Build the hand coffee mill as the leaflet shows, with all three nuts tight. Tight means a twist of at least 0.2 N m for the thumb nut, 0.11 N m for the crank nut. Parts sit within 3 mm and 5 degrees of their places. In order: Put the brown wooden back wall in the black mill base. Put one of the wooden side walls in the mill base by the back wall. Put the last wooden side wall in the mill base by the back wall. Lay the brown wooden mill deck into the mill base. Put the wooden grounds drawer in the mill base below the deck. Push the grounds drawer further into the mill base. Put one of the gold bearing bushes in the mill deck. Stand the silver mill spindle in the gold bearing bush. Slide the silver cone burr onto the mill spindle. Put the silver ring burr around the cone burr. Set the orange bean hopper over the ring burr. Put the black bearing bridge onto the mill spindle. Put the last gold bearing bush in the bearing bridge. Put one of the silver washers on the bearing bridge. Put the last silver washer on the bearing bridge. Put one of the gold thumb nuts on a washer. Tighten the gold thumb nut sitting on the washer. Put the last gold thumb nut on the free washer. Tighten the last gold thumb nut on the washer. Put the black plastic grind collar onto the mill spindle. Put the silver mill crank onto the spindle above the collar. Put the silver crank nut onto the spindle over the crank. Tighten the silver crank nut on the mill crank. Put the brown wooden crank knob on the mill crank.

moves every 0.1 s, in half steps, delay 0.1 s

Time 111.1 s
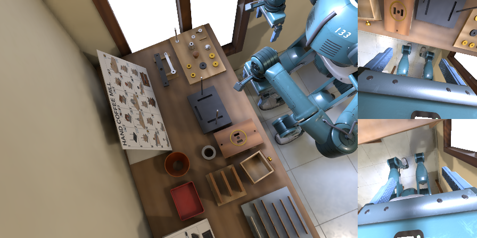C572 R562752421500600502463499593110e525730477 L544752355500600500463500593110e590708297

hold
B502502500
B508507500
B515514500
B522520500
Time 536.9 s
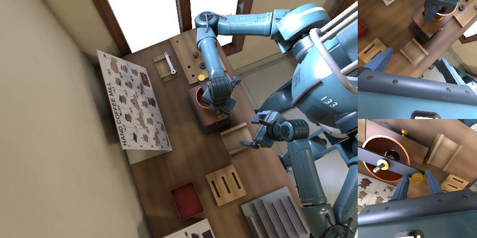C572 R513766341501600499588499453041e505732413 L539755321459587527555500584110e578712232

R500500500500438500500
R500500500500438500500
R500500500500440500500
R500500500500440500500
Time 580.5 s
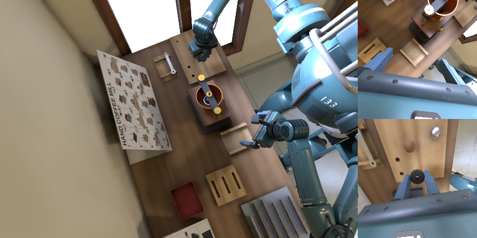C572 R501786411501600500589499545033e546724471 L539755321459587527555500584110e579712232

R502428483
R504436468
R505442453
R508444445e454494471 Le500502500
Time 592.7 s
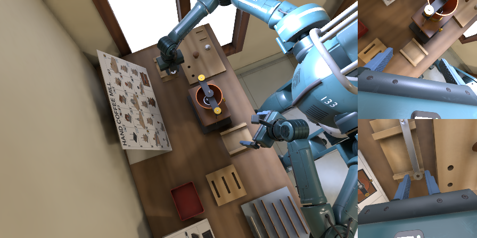C572 R466805405502600500593499537034e522733451 L539755321459587527555500584110e578712232

R500500500500500500503
R500502500500500500497
R500504500
R503506501500498500496
R503506501
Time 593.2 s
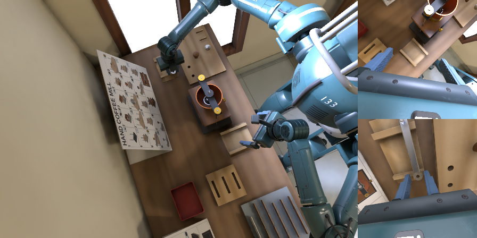C572 R466806405502600500593499537031e522734451 L539755321459587527555500584110e578712232

R500506500
R500504500
R502504499
R502502499501502502479
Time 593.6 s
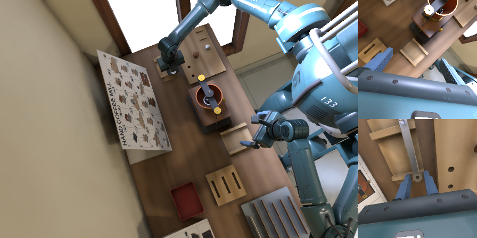C572 R466807405502600500593498538030e522734451 L539755321459587527555500584110e578712232

R500500500
R500500500500500500500
hold
hold
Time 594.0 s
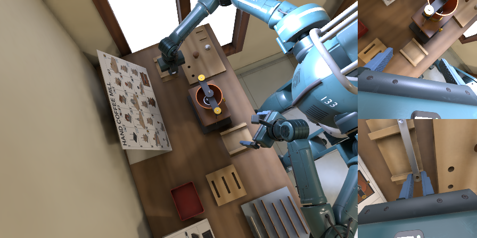C572 R466807405501600500593499537019e523734451 L539755321459587527555500584110e578712232

hold
R500496500
R500492500
R498484501
R498478501
R500468500
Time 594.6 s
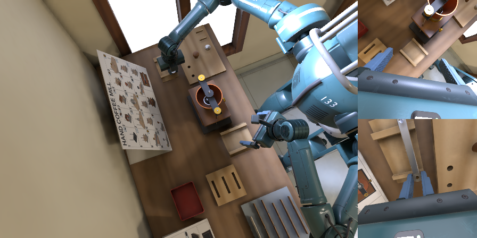C572 R466805405501600500593499537019e523734452 L539755321459587527555500584110e578712232

R503458498
R507444496
R509434495
R507428496500498500500
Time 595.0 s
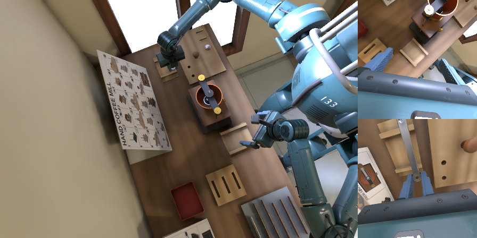C572 R467795405501600500593499537019e524731453 L539755321459587527555500584110e578712232

R506430499e501474506
R504432495
R508434486
R518440471
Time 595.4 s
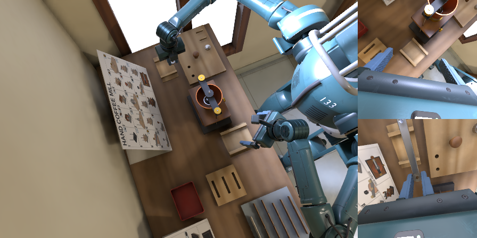C572 R469779404501600500593499538019e524726454 L539755321459587527555500584110e579713232

R527448459
R532452452
R533454449
R533456449
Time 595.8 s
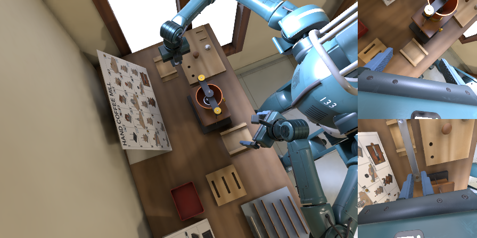C572 R475768395501600500593499538019e523723453 L539755321459587527555500584110e579712232

R532458452
R534456451
R537458451
R539466452
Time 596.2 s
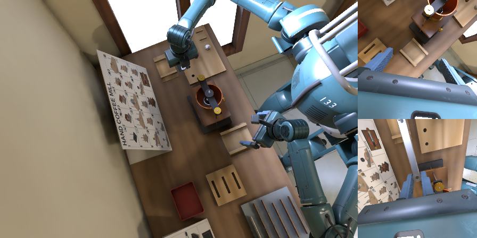C572 R482758384501600500593499538019e519721448 L539755321459587527555500584110e579712232

R541476456
R544486456
R547492457
R544492456
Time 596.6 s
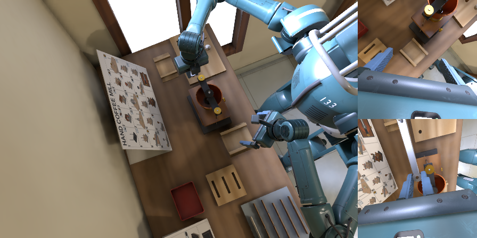C572 R491754374501600500593499538019e516718443 L539755321459587527555500584110e579712232

R541490456e484486472
R543490455e484484468
R542492457
R535498464
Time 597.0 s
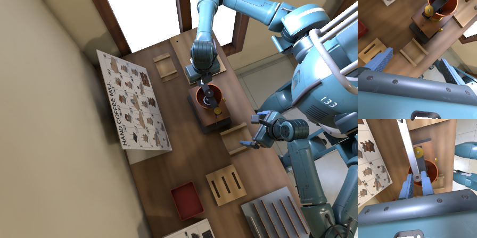C572 R501752364501600500593499538019e512716437 L539756321459587527555500584110e578712232

R525502472
R513510483
R507514492
R501514497
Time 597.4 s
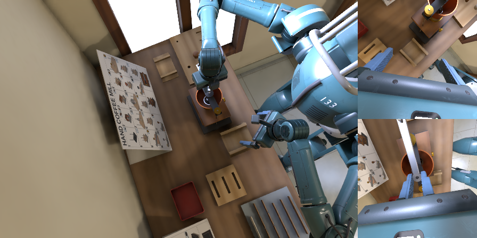C572 R506753359501600500593499538019e510716432 L539755321459587527555500584110e579712232

R500512500
R501508502
R501504502
hold
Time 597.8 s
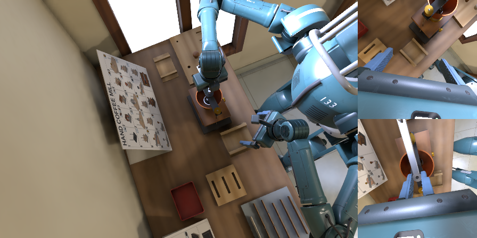C572 R506756359501600500593499538019e510717432 L539755321459587527555500584110e579712232

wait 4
R499500498
hold
R499500498
hold
R499500498
R499502498
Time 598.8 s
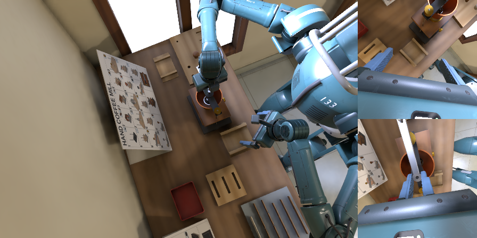C572 R506756359501600500593499538019e510717432 L539755321459587527555500584110e579712232

hold
R500502500
R500504500
R499504498
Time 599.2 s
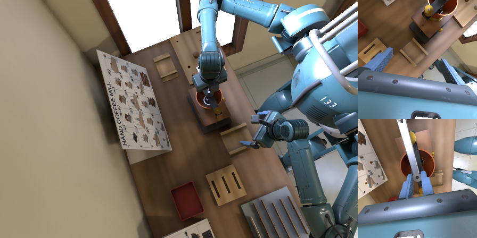C572 R505756358501600500593499538019e510717432 L539755321459587527555500584110e579712232

R500504500
R500506500
hold
R501502502
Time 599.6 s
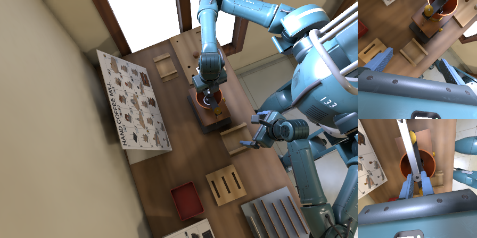C572 R505758358501600500593499538019e510718432 L539755321459587527555500584110e579712232

R501504502
hold
R500504500
R500504500
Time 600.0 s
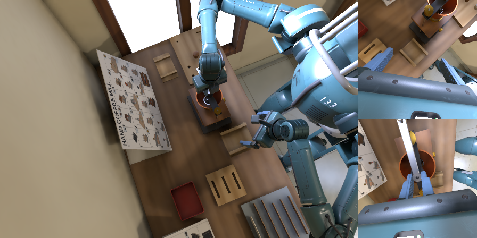C572 R505758358501600500593499538019e510718432 L539755321459587527555500584110e579712232

R500504500
hold
R500502500
hold
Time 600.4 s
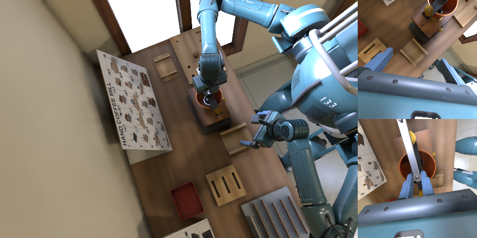C572 R505759358501600500593499538019e510719432 L539755321459587527555500584110e579712232

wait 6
R500500500
R498502501
R498504501
R500506500
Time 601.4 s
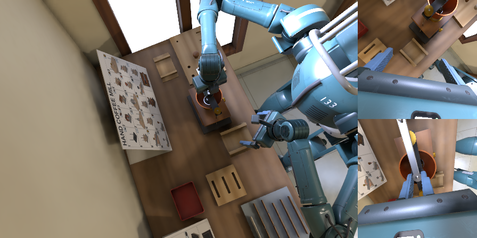C572 R505760359501600500593499538019e510719432 L539755321459587527555500584110e579712232

hold
R502508499
hold
R500500500
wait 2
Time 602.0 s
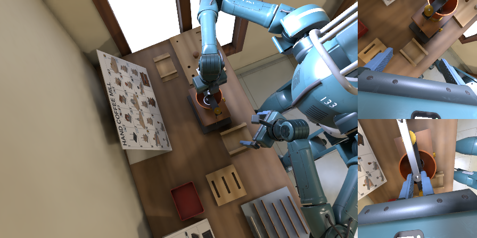C572 R505760358501600500593499538019e510719432 L539756321459587527555500584110e579712232

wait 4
R500502500
hold
R500504500
hold
hold
hold
R501504502
hold
hold
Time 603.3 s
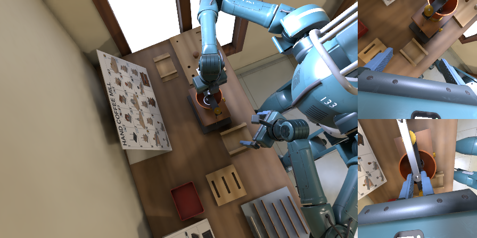C572 R506760359501600500593499538019e510719432 L539755321459587527555500584110e579712232

hold
hold
R500506500
hold
R500504500
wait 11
R500502500
R500504500
hold
hold
R500502500
hold
R501502502
hold
R501500502
